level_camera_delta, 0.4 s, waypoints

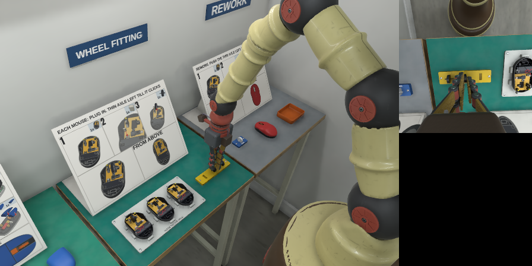R 122 869 817, 0 100 0, -70 0 -72, 6. Base. Camera 910, 5 66 75, 100 -8 0

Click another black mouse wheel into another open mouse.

R478471483501460501494 B500500500
